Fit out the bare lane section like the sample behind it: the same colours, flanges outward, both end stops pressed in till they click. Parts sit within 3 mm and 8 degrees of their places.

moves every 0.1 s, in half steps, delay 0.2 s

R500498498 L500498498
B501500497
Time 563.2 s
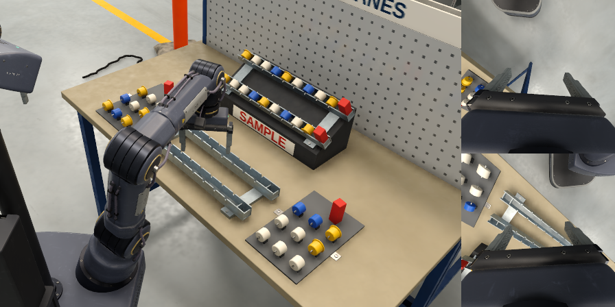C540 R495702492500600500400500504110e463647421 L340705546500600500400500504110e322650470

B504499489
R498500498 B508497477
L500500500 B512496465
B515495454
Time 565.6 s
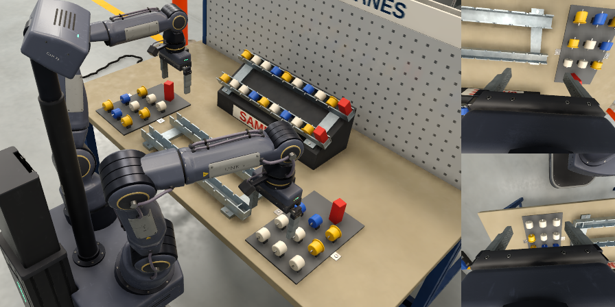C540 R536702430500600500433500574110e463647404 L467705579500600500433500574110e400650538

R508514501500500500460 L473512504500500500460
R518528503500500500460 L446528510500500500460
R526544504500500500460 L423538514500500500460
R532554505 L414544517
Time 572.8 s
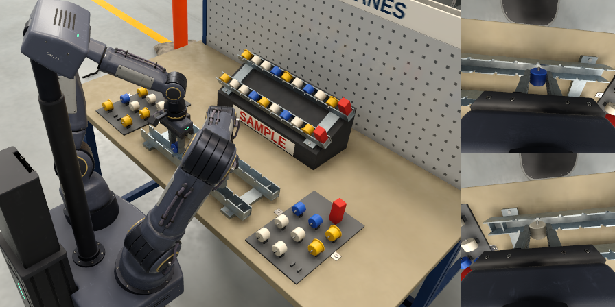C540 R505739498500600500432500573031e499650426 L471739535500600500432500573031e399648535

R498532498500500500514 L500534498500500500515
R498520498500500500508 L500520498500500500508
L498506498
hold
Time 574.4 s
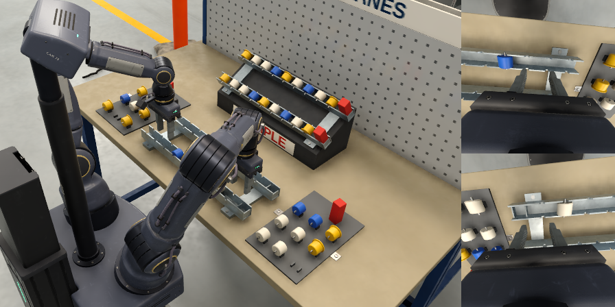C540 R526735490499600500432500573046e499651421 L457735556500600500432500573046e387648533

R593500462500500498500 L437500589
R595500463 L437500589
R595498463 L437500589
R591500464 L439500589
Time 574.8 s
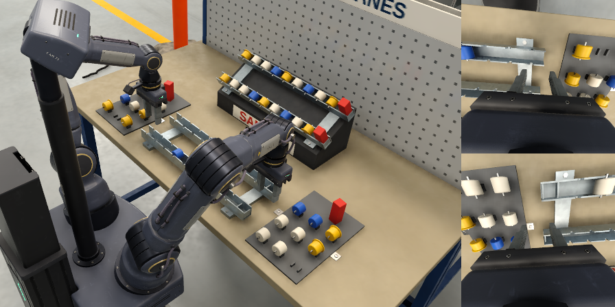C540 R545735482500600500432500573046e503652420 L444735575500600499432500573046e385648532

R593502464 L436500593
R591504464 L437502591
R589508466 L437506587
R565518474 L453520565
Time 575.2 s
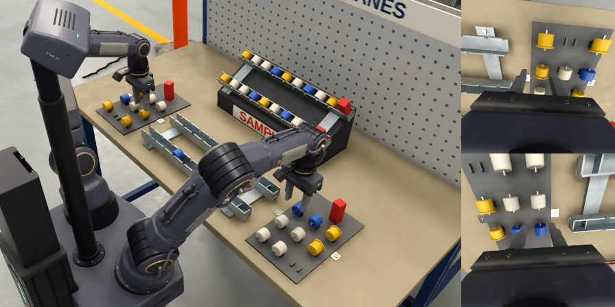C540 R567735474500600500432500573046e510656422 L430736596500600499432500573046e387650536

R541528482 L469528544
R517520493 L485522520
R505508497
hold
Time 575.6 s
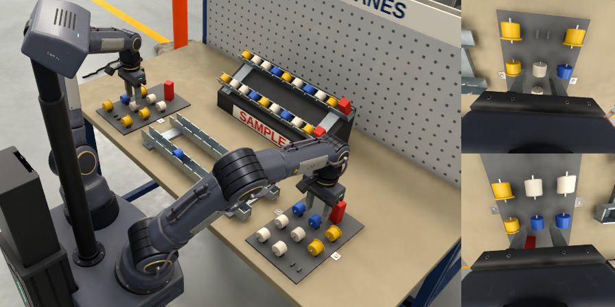C540 R575740471500600500432500573046e516660423 L425740605500600500432500573046e389651542

hold
R498498500
hold
R496496499
L498498498
hold
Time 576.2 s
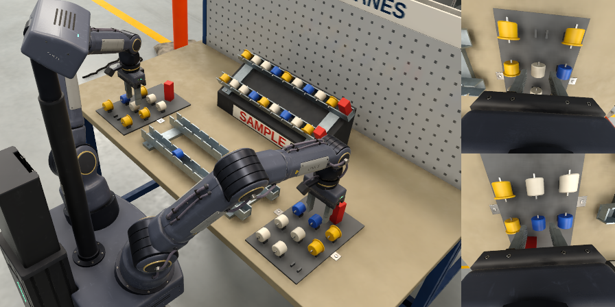C540 R575740471500600500432500573046e516660423 L425740604500600500432500573046e389651541

hold
hold
R498514500e509508495 L500514498500498498500
R498530500 L500530500
R498540498 L500538500
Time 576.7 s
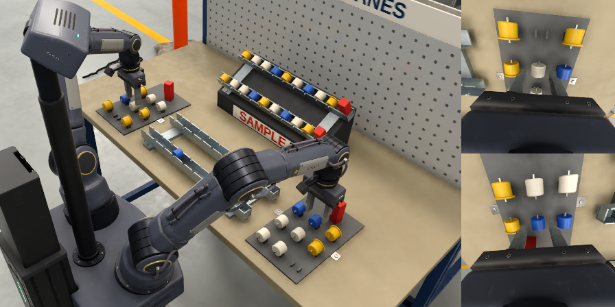C540 R575741471500600500432500573046e516660423 L425741604500600500432500573046e389652542

R498536498 L500534500
R498522498 L498522498
hold
hold
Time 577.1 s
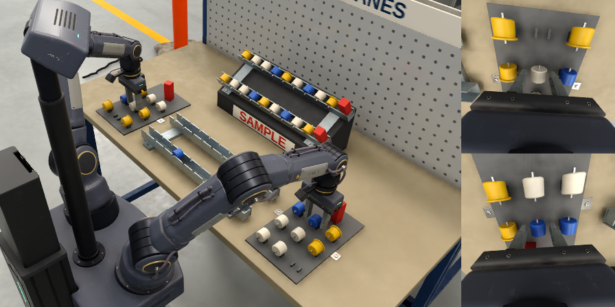C540 R575748471500600500432500573046e518662423 L425748604500600500431500573046e391653544

R498498500500502500460 L498498498500500500460
R498500500500502500460 L500498498500500500460
R498500500500500500460 L500498500500500500460
L498498500500500500460
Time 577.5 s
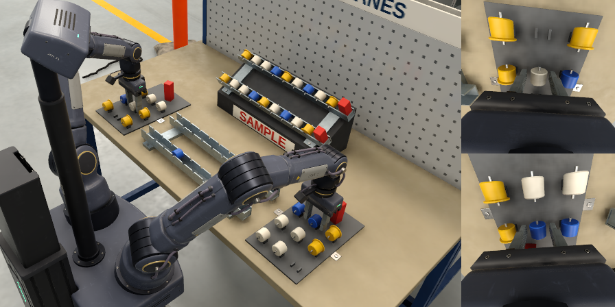C540 R575748471500600500433500574046e518662423 L425748604500600500431500573033e391653544

hold
R498498498500500500467
R498492498 L498494498
R498466498 L498472500
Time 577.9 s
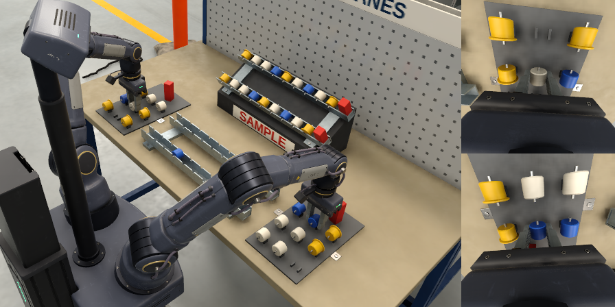C540 R574748471500600500432500574031e518662423 L425748604500600500431500573031e391653544

R493440503 L502446498
R474430522 L521434485
R453438543 L544438468
R435458563 L566456456
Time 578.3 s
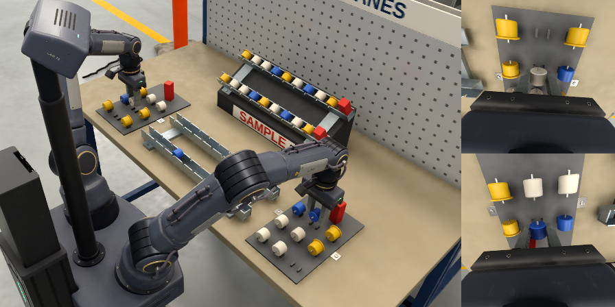C540 R573738472500600500432500574031e515659423 L427739603500600500431500573031e389651541

R426478571 L577476448
R421494576 L582492444
R421498578 L582496442
R421498578 L582498442
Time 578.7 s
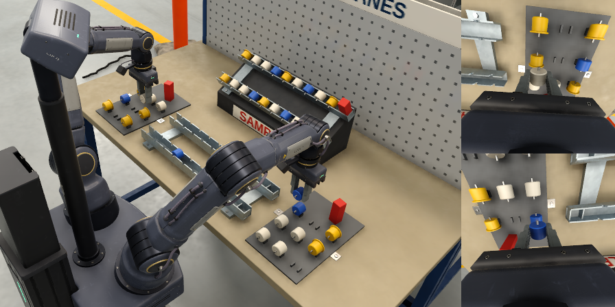C540 R557733489500600499432501574031e511657426 L444733592500600500431500573031e390650539

R421498576 L582498444
R422498573 L582498446
R422500573 L582498444
R421500574e507508546 L582500442
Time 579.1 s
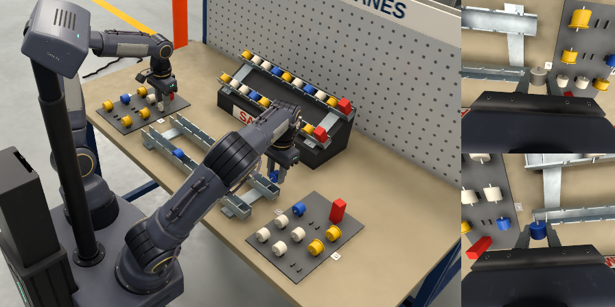C540 R543733503500600499432501574031e511656434 L459733582500600500431500573031e397650540

R421498578 L582500442
R423500575 L580504444
R424504573502498500500 L578508446
R441518555 L559518459
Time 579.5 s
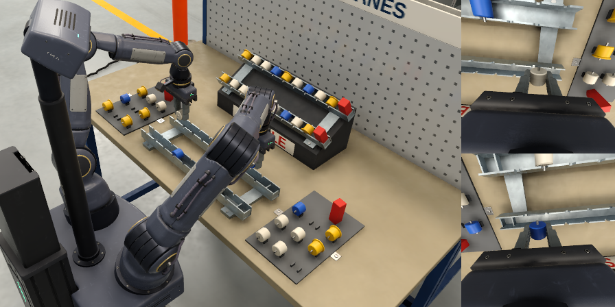C540 R525733521500600499432501574031e511658444 L478734569500600500431500573031e406651542

R460528534 L536526475
R479522515 L516518488
L503506494
hold
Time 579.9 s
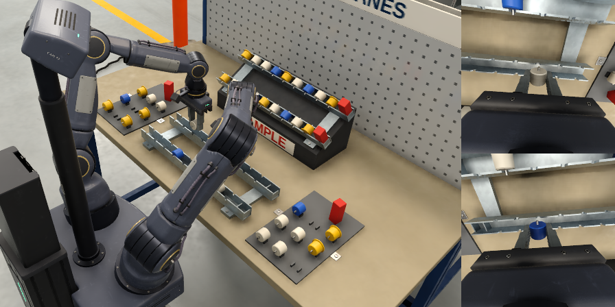C540 R518737528500600500432500573031e511659452 L485738564500600500431500573031e414653542

hold
hold
hold
R500500498
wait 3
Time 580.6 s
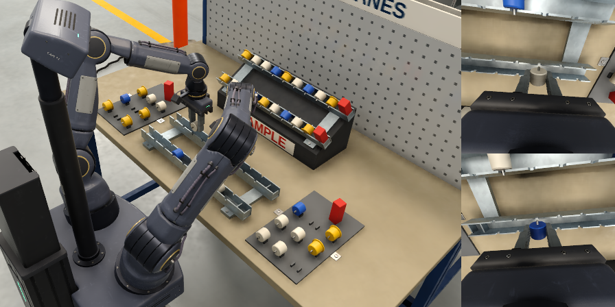C540 R518738528500600500432500573031e511659452 L485738564500600500431500573031e413653542

R500512498 L498512500
R500526498 L498526500
R501536496 L498536500
R500534498500500500514 L498534500500502500514
R498520498500500500508 L498520498502502500508
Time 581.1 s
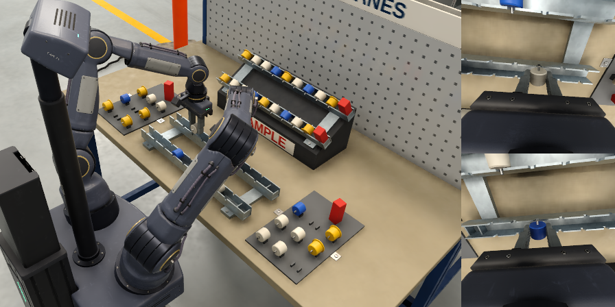C540 R518742528500600500432500573031e512660453 L485742564500600500431500573031e415654543

R498506498
hold
hold
hold
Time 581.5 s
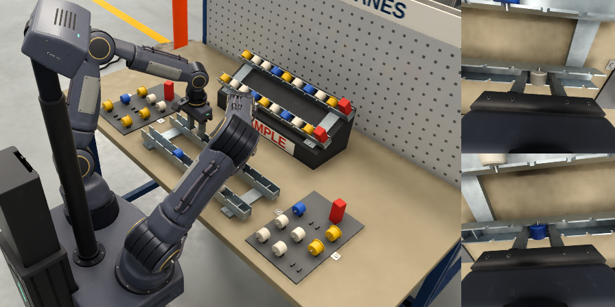C540 R518745527500600500432500573041e513661453 L484745564500600500432500573040e416654544

R498494500 L500494500
R498470500 L498468500
R503446494 L493442503
R518444466 L471444528
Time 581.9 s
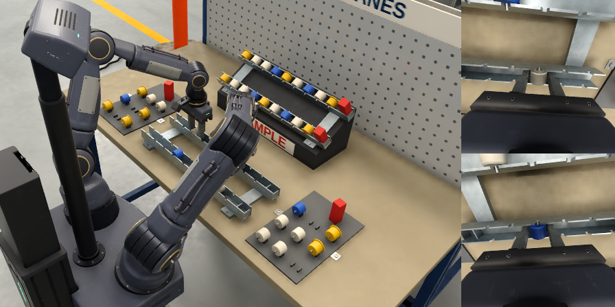C540 R518743528500600500432500573039e512660453 L485743564500600500432500573039e415654543

R534462437500500500507 L446466556500498500507
R546482416 L431488576
R551492407 L426494581
R549498407 L427496579
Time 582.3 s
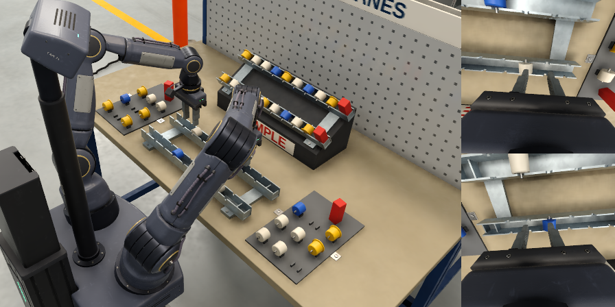C540 R526735514500600500432500573039e510656442 L474735577500600500432500573046e408652543

R549500409 L427498577
R551500407 L427498579
R551498407 L427498579
R549498409 L429498578
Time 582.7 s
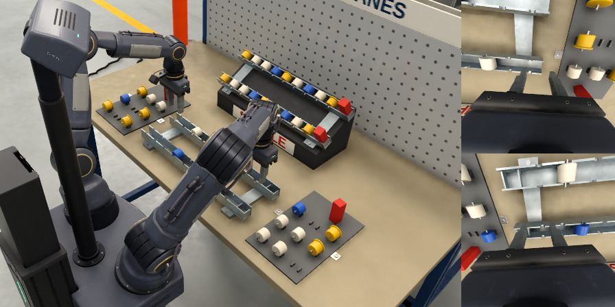C540 R536735495500600500432500573046e506653428 L459735593500600500432500573046e402653545

R549498411 L429498578500500500500
R549502411 L429504578
R546508414 L433510574
R535520435 L450520557
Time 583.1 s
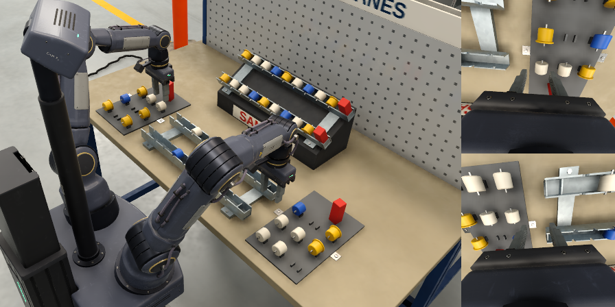C540 R546735477500600500432500573046e501651419 L445735610500600500432500573046e399655549

R521528457 L466528537
R509522479 L483522518
L493508503
hold
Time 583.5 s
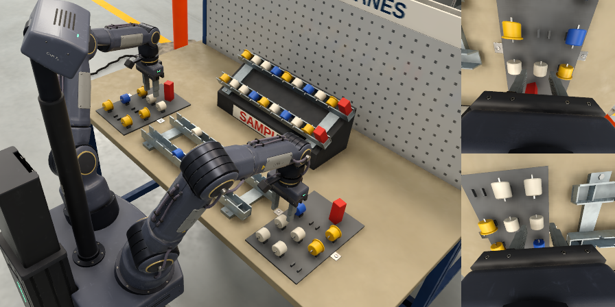C540 R550740469499600500432500573046e500651417 L439740617500600500432500573046e399658553

hold
hold
hold
R498516498 L500514500
R498532498500502500500 L498528500
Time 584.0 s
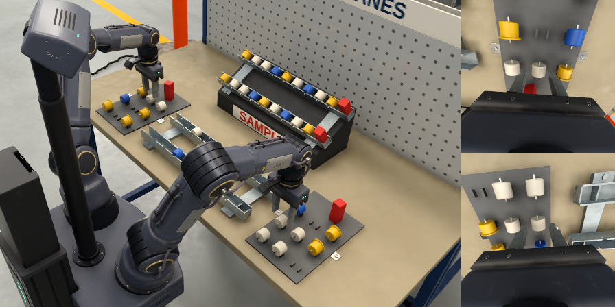C540 R550740469500600500432500573046e500651417 L439740617500600500432500573046e399658553

R500540498 L498538500
R500536500e520508501 L498534498
R498522500 L498520498
R498508498 L498506498
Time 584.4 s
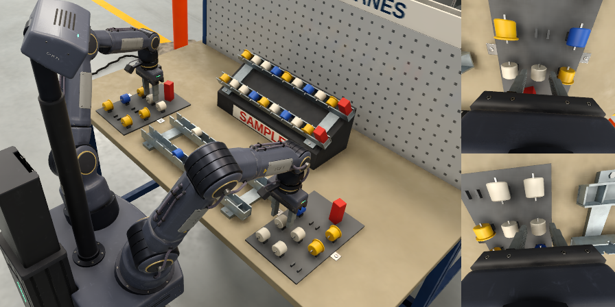C540 R551746469500600500433500574046e503653418 L439746617500600500432500573046e400659555

hold
R498498498500500498460 L498498498500500500460
R498498500500500500460 L500498500500500500460
R498498500500500500460 L500498500500502500460
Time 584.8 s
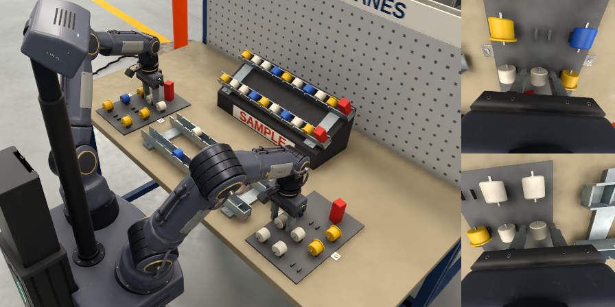C540 R550748469500600500433500574046e504653418 L439748617500600500432500573046e400659555

L498500498500502500461
L498498498
R500498498502500500467
R500494498 L500496498
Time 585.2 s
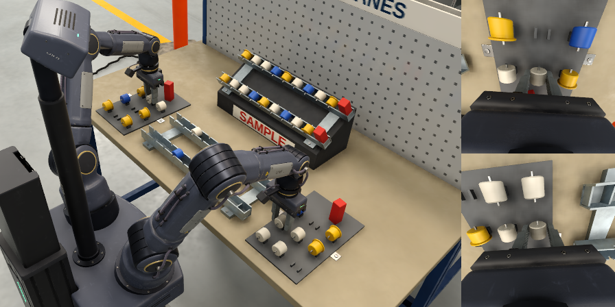C540 R550748469500600500433500574031e504653418 L439748617500600500432500573031e400659555

R498468498500500500500 L500474498
R493442503 L501450496
R481432527 L503434480
R465438553 L509434457
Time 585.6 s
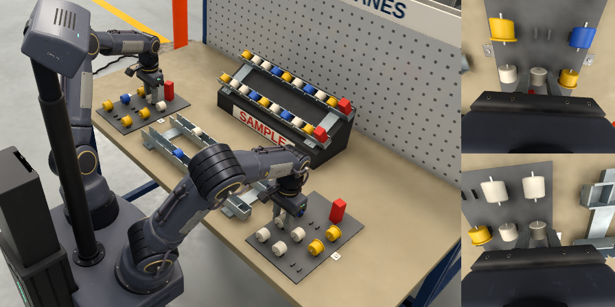C540 R550744469500600500433500574031e501652417 L439745617500600500432500573031e400658554

R452460573 L515454432
R446480583 L518474416
R443494588 L523488408
R443498590 L523494408
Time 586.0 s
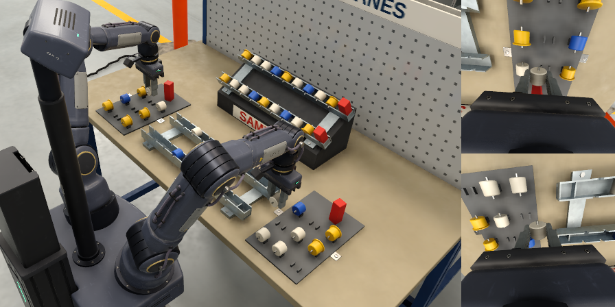C540 R543733481500600500432500574031e502652420 L441734607500600500432500573031e395653545

R443500592 L523498406
R443500588 L523498408
R443498590 L523498408
R443496590 L520498410
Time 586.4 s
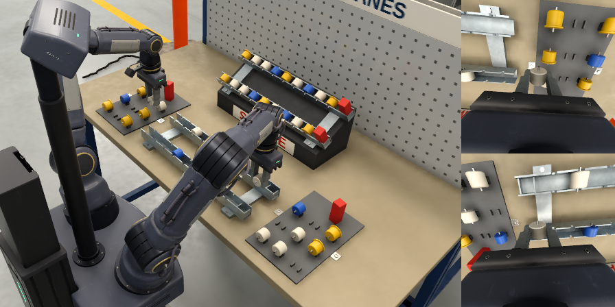C540 R530733503500600499433500574031e507654431 L447733586500600500432500573031e390649537

R443498590 L521498408
R441498592e512522577 L523500406
R441502592 L523504406
R444508586 L520510412
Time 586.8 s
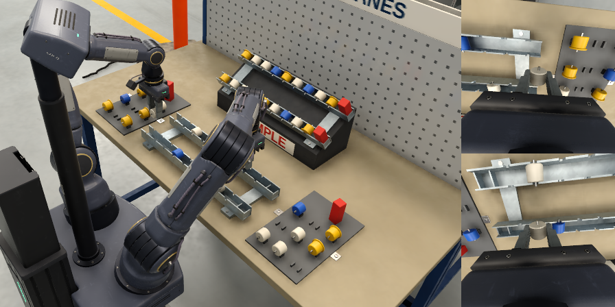C540 R519733522500600499433500574031e510657446 L451733567500600501432499573031e385648532

R455520566 L513518433
R473526540 L506524461
R489520518 L503518482
L501508492
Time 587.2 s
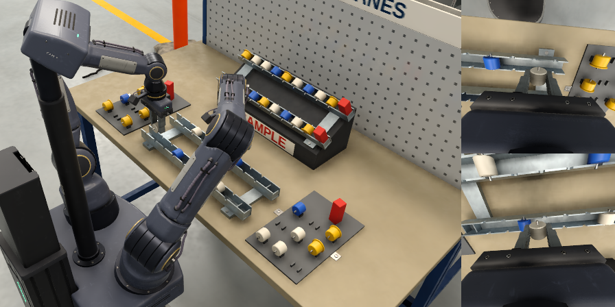C540 R510736535500600499433500574031e510661460 L454736554500600500432500573031e385648531

hold
R499498496500498500500
hold
hold
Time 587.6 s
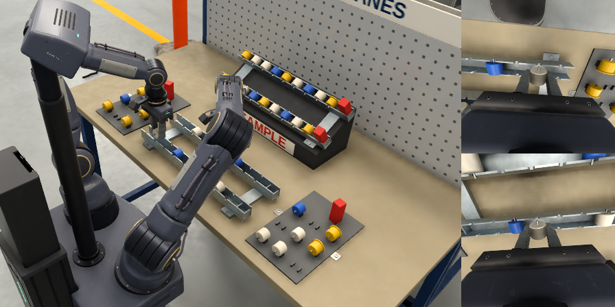C540 R510738537500600500432500574031e510662460 L454738553500600500432500573031e385648531

R500512498 L500510500
R502526498 L500524500
R502534498 L500532500
R500532498500500500514 L498534500500498500514
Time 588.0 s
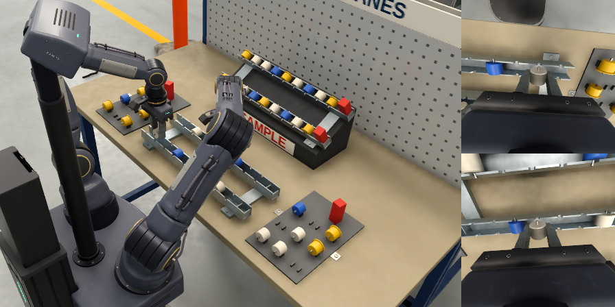C540 R510739537500600500432500573031e510662461 L454739553500600500432500573031e386648532

R498520498500500500508 L498520500500498500508
L498506500
hold
hold
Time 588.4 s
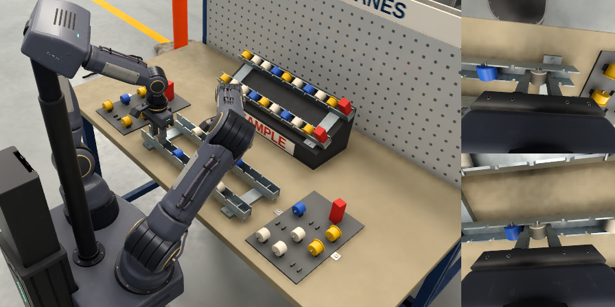C540 R510745537500600499432500573045e511663462 L454745553500600500431500573045e388648533

hold
R500494498 L498494498
R501466496 L498468498
R508438489502500498507 L493442503502500498507
